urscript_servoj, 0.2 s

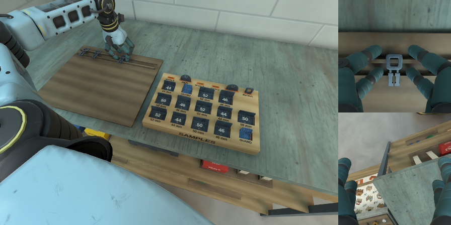R joints 102 91 -74 123 106 -114 -54, 332 -370 186, 0 0 -100, 0 100 0, 112, tips 19 -66 131, 19 66 131, -19 66 131, -19 -66 131. L joints 96 83 -100 82 -92 76 -71, 474 552 31, 18 6 -98, 34 -94 1, 34, tips 19 25 131, 19 -25 131, -19 -25 131, -19 25 132. Torso joints 577. Base. Head 36 56. Camera 110 42 465, 45 33 -83, 59 -81 0
servoj([1.7843, 1.5817, -1.2857, 2.1508, 1.8579, -1.9848, -0.9413]) # right
rq_move(0) # right
set_thumb([0.019, -0.066, 0.131]) # right
set_index([0.019, 0.066, 0.131]) # right
set_middle([-0.019, 0.066, 0.131]) # right
set_ring([-0.019, -0.066, 0.131]) # right
servoj([1.6763, 1.4517, -1.7386, 1.4326, -1.6056, 1.3309, -1.2339]) # left
rq_move(177) # left
set_thumb([0.019, 0.025, 0.131]) # left
set_index([0.019, -0.025, 0.131]) # left
set_middle([-0.019, -0.025, 0.131]) # left
set_ring([-0.019, 0.025, 0.132]) # left
set_torso([0.577])
set_base([0.000, 0.000, 0.0000])
set_head([0.6282, 0.9763])

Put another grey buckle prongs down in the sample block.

servoj([1.6734, 1.4520, -1.7394, 1.4330, -1.6055, 1.3263, -1.2332]) # left
rq_move(178) # left
set_index([0.019, -0.026, 0.131]) # left
set_ring([-0.019, 0.026, 0.132]) # left
set_base([0.000, 0.000, -0.0003])
